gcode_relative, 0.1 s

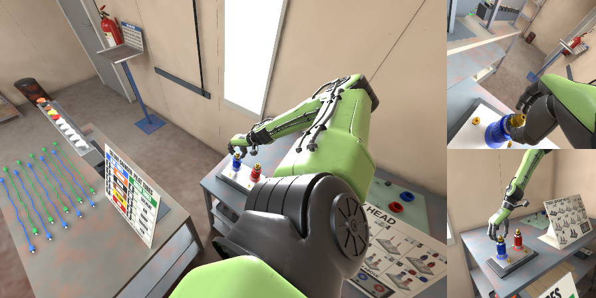R 363 -511 986, 2 -3 -100, 100 5 1, 33, tips 15 23 124, 23 70 125, 6 71 125, -10 40 66. Base. Head -52 50. Camera 97 -62 1641, 40 -51 -77, -79 -61 0

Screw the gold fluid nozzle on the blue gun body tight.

G91 G1 X0.0 Y-0.1 Z0.6 A-1.1 B-0.3 C3.4 S32.7
